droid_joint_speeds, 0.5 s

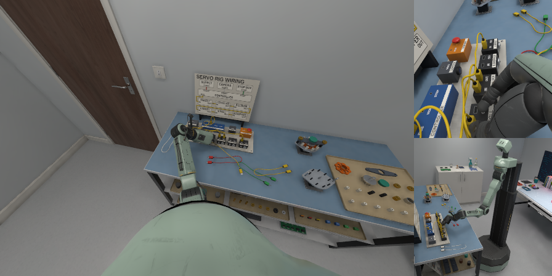R joints -7 25 85 -49 -95 136, 722 -105 81, 68 -26 -69, -49 -85 -16, 8, tips 20 38 149, 21 76 150, 8 53 86, -14 49 79. Torso joints 621. Base. Head -8 50. Camera 107 -10 777, 64 -9 -76, -13 -99 0

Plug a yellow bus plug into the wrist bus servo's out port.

[0.12, -0.33, 0.81, 0.06, -0.25, -0.68, 0.93, 0.000, -0.001, 0.000, 0.001, -0.002, 0.000, 0.000, 0.000, 0.003, 0.000, 0.000, 0.000, 0.000, 0.000, 0.000, 0.000, 0.00, 0.00]
